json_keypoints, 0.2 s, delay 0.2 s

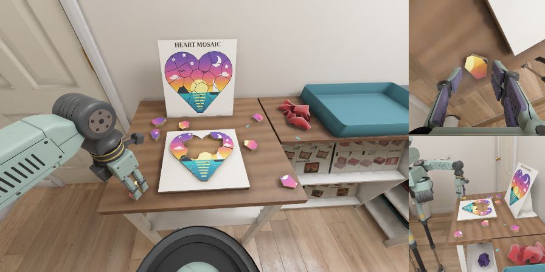R 471 178 896, -1 1 -100, -58 -81 0, 52. Base. Head -5 46. Camera 236 -7 1317, 69 -6 -72, -9 -100 0
{"arm": {"points": [471.6, 177.2, 1016.4, 491.9, 207.7, 896.6, 449.8, 148.7, 896.3]}, "base": [0.0, 0.0, 0.000], "head": [-0.091, 0.801]}

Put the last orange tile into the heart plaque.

{"arm": {"points": [475.3, 177.3, 1000.2, 496.5, 207.1, 880.2, 452.6, 149.4, 880.1]}, "base": [-0.1, 0.0, 0.000], "head": [-0.093, 0.800]}
